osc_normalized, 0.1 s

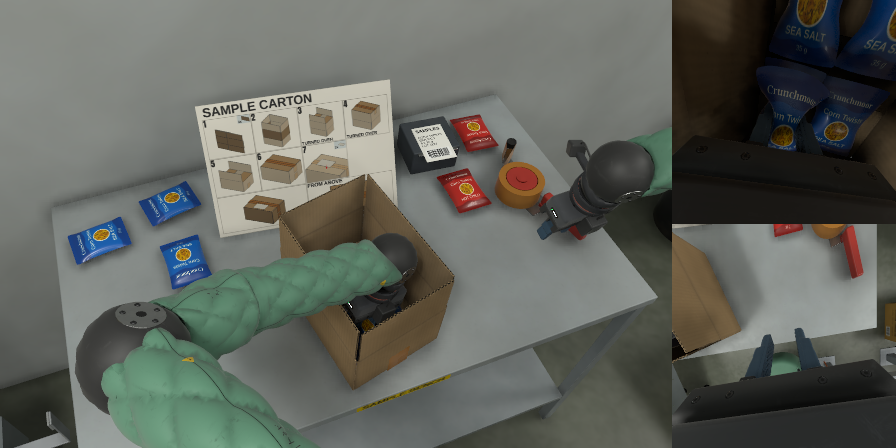R 661 -218 282, 26 0 -97, 0 -100 0, 31. L 712 117 66, -4 24 -97, 14 -96 -24, 29. Base. Camera 240 385 1110, 55 -25 -80, -39 -92 2

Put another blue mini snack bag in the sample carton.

[0.000, 0.000, 0.000, 0.000, 0.000, 0.000, 0.44, 0.004, 0.000, -0.004, 0.000, 0.000, 0.000, -0.25, 0.000, 0.000, 0.000]
